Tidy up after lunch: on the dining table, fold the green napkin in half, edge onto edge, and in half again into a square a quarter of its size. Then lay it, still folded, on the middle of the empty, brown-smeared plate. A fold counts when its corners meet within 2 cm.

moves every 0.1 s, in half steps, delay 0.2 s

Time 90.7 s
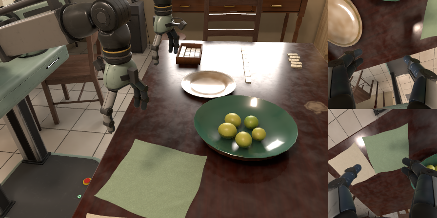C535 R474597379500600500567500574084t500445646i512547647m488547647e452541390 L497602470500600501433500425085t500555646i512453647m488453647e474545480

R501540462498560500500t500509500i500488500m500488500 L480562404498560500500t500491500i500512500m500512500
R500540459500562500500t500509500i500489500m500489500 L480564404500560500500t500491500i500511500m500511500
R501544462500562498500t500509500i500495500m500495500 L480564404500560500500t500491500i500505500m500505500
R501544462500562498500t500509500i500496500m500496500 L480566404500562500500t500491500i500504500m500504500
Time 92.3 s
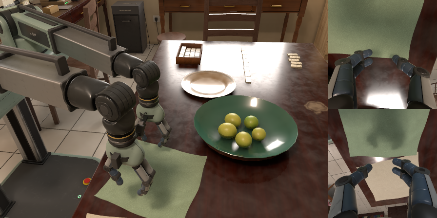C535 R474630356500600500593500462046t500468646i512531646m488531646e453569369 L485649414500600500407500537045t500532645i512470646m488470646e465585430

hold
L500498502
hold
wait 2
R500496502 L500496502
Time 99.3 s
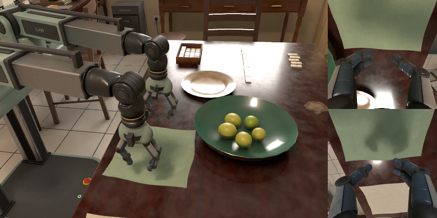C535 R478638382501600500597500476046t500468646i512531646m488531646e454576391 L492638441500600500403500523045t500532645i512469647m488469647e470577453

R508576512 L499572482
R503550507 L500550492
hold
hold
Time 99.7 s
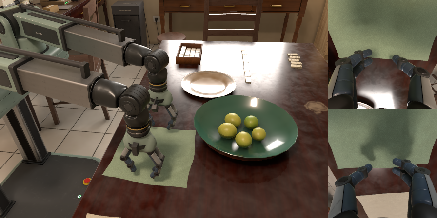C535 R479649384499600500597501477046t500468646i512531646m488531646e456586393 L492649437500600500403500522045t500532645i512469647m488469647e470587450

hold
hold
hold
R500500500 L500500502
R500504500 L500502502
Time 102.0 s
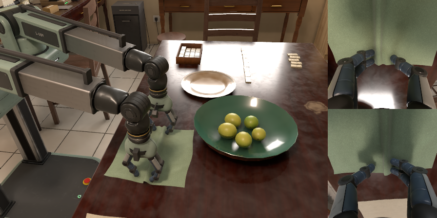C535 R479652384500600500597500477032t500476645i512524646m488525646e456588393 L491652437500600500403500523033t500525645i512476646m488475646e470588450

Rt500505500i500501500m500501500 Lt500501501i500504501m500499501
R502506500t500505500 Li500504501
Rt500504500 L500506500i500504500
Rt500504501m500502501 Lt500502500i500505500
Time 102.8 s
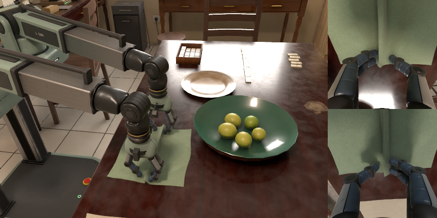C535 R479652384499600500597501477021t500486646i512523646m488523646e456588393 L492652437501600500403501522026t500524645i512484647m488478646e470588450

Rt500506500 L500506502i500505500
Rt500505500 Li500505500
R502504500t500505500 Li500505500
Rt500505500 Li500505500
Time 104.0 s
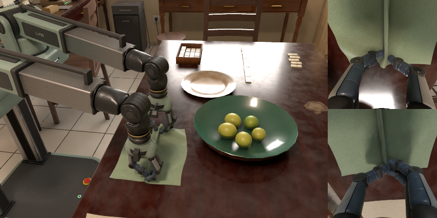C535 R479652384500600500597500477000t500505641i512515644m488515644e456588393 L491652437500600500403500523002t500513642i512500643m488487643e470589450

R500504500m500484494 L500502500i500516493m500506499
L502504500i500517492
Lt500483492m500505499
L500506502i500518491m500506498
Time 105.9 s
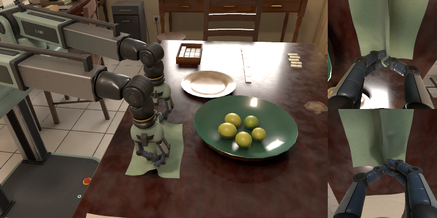C535 R491635391511599505599489496000t500505641i512515644m488515644e460574396 L493635444512599505401512504000t500510642i512501645m488498642e464575454

R578408548501456472500 L495410536501456474500t500480490
R575424547499454471500 L488424530499454471500
R565444543500454469500t500517489 L479444525499454471500
R532490524499464471500 L464490509499464471500t500480489i500520489m500509496
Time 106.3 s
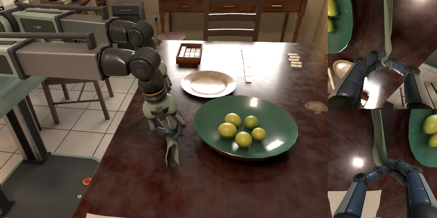C535 R504620398524596510594474520000t500505641i512515644m488515644e465563399 L493620450525596510406527481000t500509643i512501646m488498642e456563457

R493534505503476474500i500485494 L448536494503476474500
R460570486504488480500 L436570482504488480500
R442580475503496484500i500484494 L432580475505494487500i500520488
R434582471 L430582474
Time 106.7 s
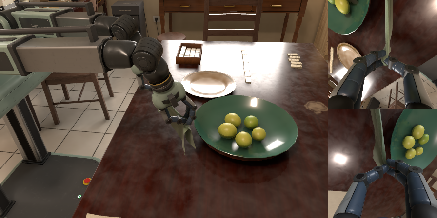C535 R506622401536592516585460535000t500506641i512515645m488515645e460567399 L486623450537592516415540465000t500509643i512500646m488498642e443568456

R430578470501500496500m500483493 L430578472501500496500
R430572470t500517488 L428574472
R431568468 L428570472
R428562470500500500500 L428562472
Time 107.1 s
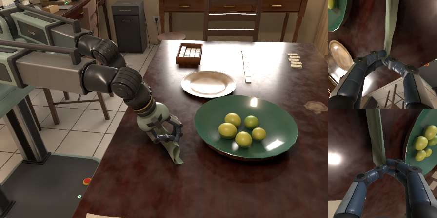C535 R497634397540590517583457535000t500505641i512515645m488515645e447579395 L476635446540590517417544465000t500509643i512500646m488498642e431580452

R429554468 L430554470
R432542471 L430544472
R438534472 L435534475
R457520482 L456520484
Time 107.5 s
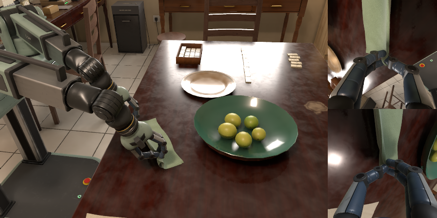C535 R485645392540590517583456535000t500505641i512515645m488515645e436587391 L464645441541590517417544465000t500509643i512500646m488498642e421588449

Rt500516489m500483494 L477510492
Rt500505496i500491497m500491497 Lt500490494i500508494m500501499
Rt500481503i500505501m500505501 Lt500508501i500486500m500484504
R502498500t500468504i500515502m500514502 Lt500521503i500471501m500475505
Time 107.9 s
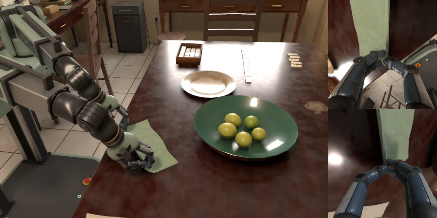C535 R478648389540590517583456535000t500505641i512515645m488515645e431590390 L457649438541590517417544465000t500509643i512500646m488498642e416590447

Rt500468504i500517502m500518502 Lt500525503i500471501m500472504
Rt500475502i500513501m500513501 Li500477501m500482502
Rt500488500 Lt500508500i500490500m500491500
Ri500502500
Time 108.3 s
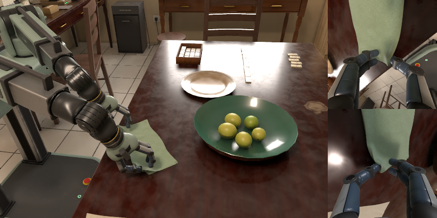C535 R478648388540590517583456535035t500476645i512528647m488528647e431590390 L457649439540590517417544465036t500528645i512475647m488474647e416590447

hold
Lt500503501
hold
hold
Lt500504501
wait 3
R475470493498494500500 L483470491498494500500t500505501
R453442489494488501500 L473444483493486503500
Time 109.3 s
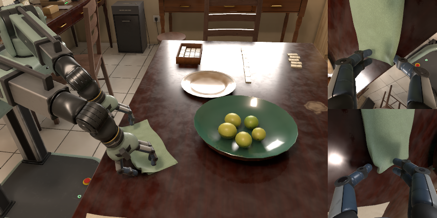C535 R478648389540590517583457535046t500468645i512531647m488531647e431590390 L457649439540590517417544465045t500531645i512469647m488469647e416590447

R446432496484470501500 L489434482483468505500t500501500
R453444509475452501500 L525444488474452509500t500498500
R467462522471438503500 L558460495469438512500
R476474530469432504500 L574472498467432514500t500498500
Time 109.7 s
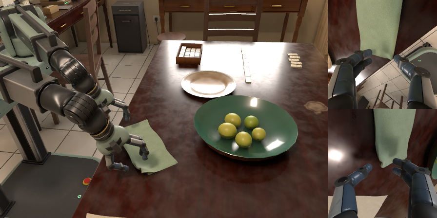C535 R470639388537591516577460550046t500468645i512531647m488531647e425582390 L455640436535592515422538450048t500534646i512469647m488469647e417582446

R481482533470430507500 L579478501469428514500
R483484533470430507500 L581482503471428515500
R487486536472430507500 L581484501475428516500
R489488539475430505500 L582486499478428518500
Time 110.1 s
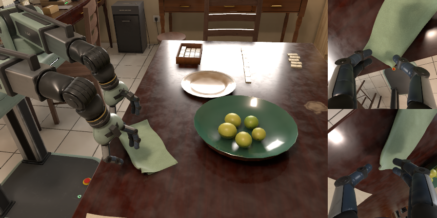C535 R466636393529595513551474582046t500468645i512531647m488531647e426577396 L467636435522597510448520417046t500533646i512469647m488469647e435576446

R492488541476428508500 L580488497480426519500
R495488546478428508500 L577490492482426519500
R500492553480428508500 L568492483484426521500
R504496562480428508500 L560494473488426522500
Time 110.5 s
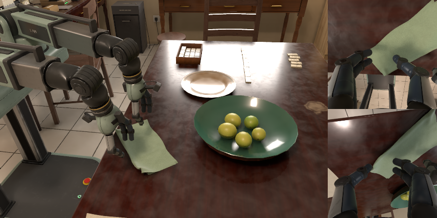C535 R464634400520598509508490599046t500468645i512531647m488531647e428574403 L482634434506600503491504400046t500533646i512469647m488469647e455573447

R514500576482426511500 L551498457490426522500
R521502581484430511500 L540502449492430523500
R519502563490450508500 L524504458495450517500
R510500534
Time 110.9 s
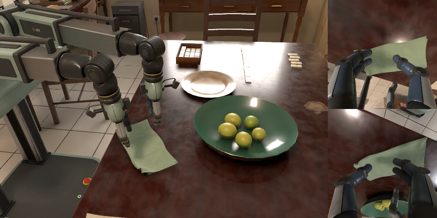C535 R467634413511599505467499594046t500468645i512531647m488531647e435573414 L490634427493600497533500405046t500533646i512469647m488469647e472573443

hold
hold
hold
hold
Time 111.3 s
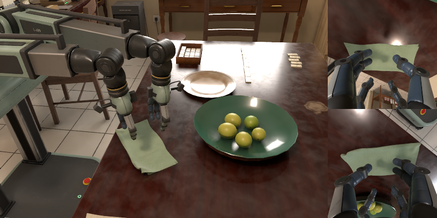C535 R467634415509599504461500592046t500468645i512531647m488531647e437573418 L490634425490599496539500408046t500533646i512469647m488469647e475574441

R496524499498498502500 L490524500501498496500
R490550498497494504500 L480548498501494494500
R488570500497492506500 L472568499503492493500
R488572498497494506500 L474570499
R492566499497496504500 L482566501501496496500
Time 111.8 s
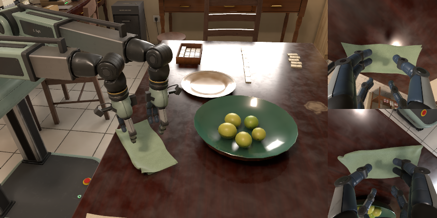C535 R466642415507600503458500591046t500468645i512531647m488531647e437579418 L487642425493600497542500409046t500533646i512469647m488469647e472579441

R496556499 L490554500500498498500
R498536502 L496536499
hold
hold
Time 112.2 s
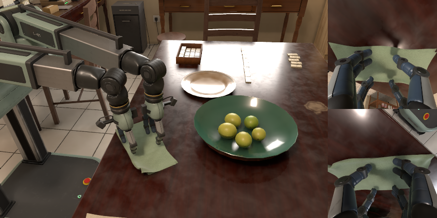C535 R465651415506600503457500590046t500468645i512531647m488531647e437587418 L486651425495600497543500410046t500533646i512469647m488469647e469587441

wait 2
R500500500
R500502500 L500502500
L500504500
R500504500
hold
L500504500
hold
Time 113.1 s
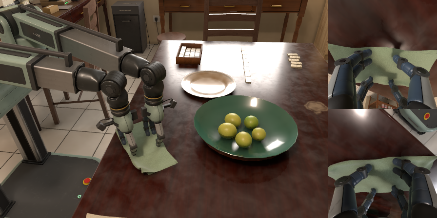C535 R465652415506600503457500590046t500468645i512530646m488531647e437587418 L486652425495600498543500410045t500532645i512469646m488469647e469588440

Ri500501501 Li500499501
hold
Lt500499499
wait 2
Rt500504500i500496501m500495500 Lt500495500i500504500m500505500
hold
R500504498t500505500m500495500 L500506500i500505500m500505500
Rt500504500i500495500m500495500 Lt500496500m500505500
R502506498t500505500i500495500m500495500 L500504500t500496500i500504501m500505500
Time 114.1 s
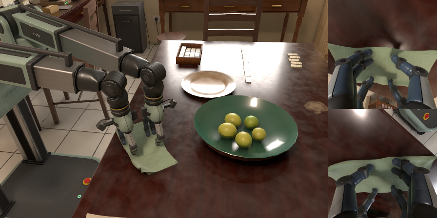C535 R465652415506600503457500590039t500472645i512529647m488526647e437587418 L486652425495600498543500410037t500527645i512471646m488474647e469588440

Rt500504500i500495500m500495500 Lt500496500i500499501m500505500
Rt500504500i500496500m500495500 Lt500496500m500505500
R500504498t500504500i500496500m500495500 Lt500496500m500505500
Rt500504500i500496500m500495500 L500506498t500496500m500505500
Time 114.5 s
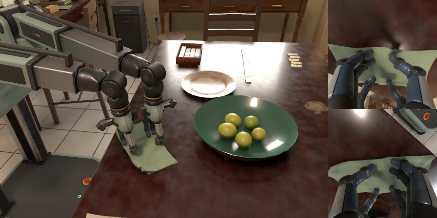C535 R465652415506600503457500590029t500477645i512525646m488521647e438588418 L486652425495600498543500410030t500523645i512472646m488479647e468588440

Rt500504500i500501500m500495500 Lt500496500m500505500
Rt500504500i500502501m500495500 Lt500496500m500505500
Rt500504500m500495500 L500504500t500496500m500505500
R500506500t500504500m500495500 Lt500496500m500505500
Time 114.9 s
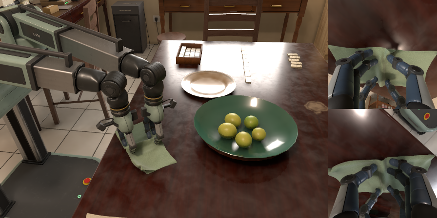C535 R465652415506600503457500590022t500480645i512524646m488516647e437588418 L486652425495600498543500410024t500519645i512472646m488484647e469588440

Rt500504500m500495500 L500506500t500496500m500505500
Rt500504501m500495500 Lt500496500m500505500
R500504500t500504501m500495500 Lt500496501m500506500
Rt500504500m500495500 L500504500t500496501m500506500
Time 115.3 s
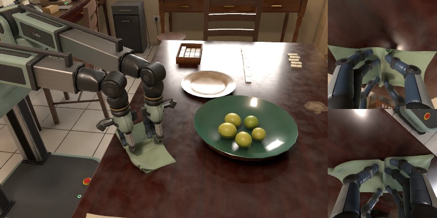C535 R465652415506600503457500590014t500486645i512524646m488510647e437588418 L486652425495600498543500410016t500514645i512472646m488490647e469588440

Rt500505500m500494500 Lt500495500m500506500
R500506502t500505500m500494500 Lt500494499m500507499
Rt500505500m500494499 Lt500494500m500508499
Rt500505500m500494499 L500506500t500494500m500502499
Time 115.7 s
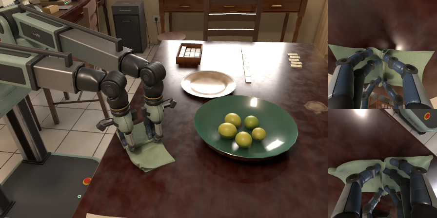C535 R465652415506600503457500590008t500490646i512524646m488506648e437587418 L486652425495600498543500410008t500508646i512472646m488494648e468588440

Rt500506497i500496499m500494497 Lt500495500
R500506500t500516492i500488497m500486493 Lt500494497i500503499m500507497
Rt500524485i500480493m500478488 Lt500485492i500512497m500516493
R500504500500500502500t500526484i500481493m500477487 Lt500477485i500519494m500524488
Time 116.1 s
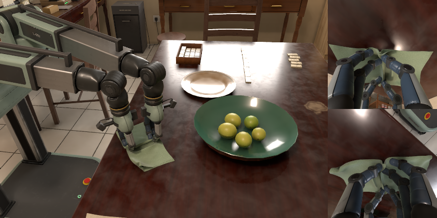C535 R465652415506600502457501590001t500493645i512518645m488505647e437588418 L486652425495600497543500410004t500505646i512474646m488493648e468588440

Ri500488496 Lt500475483i500519494m500525487
Rm500476487 L502504500t500476484i500513496m500526487
Li500507498
hold
